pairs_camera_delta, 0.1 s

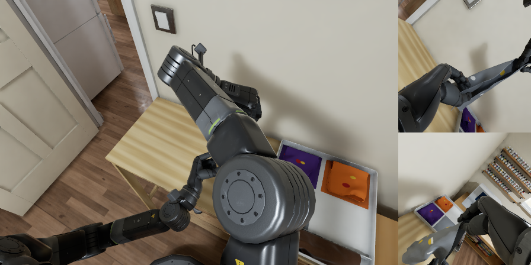R 125 -35 559, 35 60 72, 92 -7 -39, 0, tips 14 39 125, 25 49 125, 5 49 127, -10 43 56, -22 42 51. L 79 84 681, 94 -34 6, 31 76 -57, 11, tips 15 -33 125, 24 -59 126, 6 -60 126, -10 -40 66, -21 -39 60. Base. Camera 1613, -5 -58 -81

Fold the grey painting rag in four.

R: position x=+0 y=+0 z=+0 grip=+1 thumb thumb_x=+3 thumb_y=+18 thumb_z=-6 index index_x=-3 index_y=-7 index_z=-3 middle middle_x=+0 middle_y=-9 middle_z=-5 ring ring_x=+0 ring_y=+0 ring_z=+0 little little_x=+1 little_y=-1 little_z=+0 | L: position x=+0 y=+0 z=+0 grip=-10 thumb thumb_x=+0 thumb_y=-5 thumb_z=+0 index index_x=+0 index_y=+7 index_z=+0 middle middle_x=+0 middle_y=+6 middle_z=+0 ring ring_x=+0 ring_y=+0 ring_z=+0 little little_x=+0 little_y=+0 little_z=+0 | base forward=+0 left=+0 turn_left=+0.0
